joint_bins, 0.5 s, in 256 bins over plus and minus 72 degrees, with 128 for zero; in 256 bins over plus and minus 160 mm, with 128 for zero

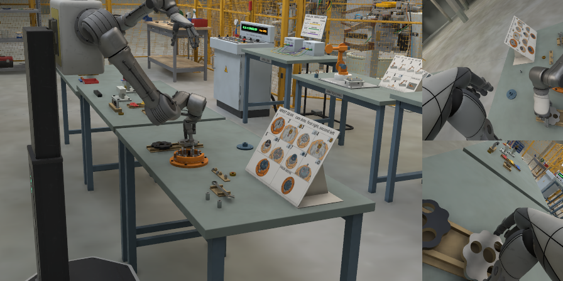R joints 32 11 -53 82 49 -57 -28, 549 80 27, 0 0 -100, 16 99 0, 66, tips 9 -7 134, 16 104 135, 7 47 80, -11 44 71. L joints 49 64 -26 128 82 -79 17, 568 212 467, 0 0 -100, -64 77 0, 104, tips 9 10 133, 25 -112 135, 6 -113 135, -11 -113 131. Torso joints 937. Base. Camera -314 -2210 743, 38 88 -28, 92 -39 2

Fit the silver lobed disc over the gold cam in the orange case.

128 128 128 128 128 128 128 117 129 149 127 130 105 126 128 128 123 128 128 124 128 128 128 128 128 128 128 255 128 128 128 128 128 128 128 128 128 128 128 128 128 128 128 128
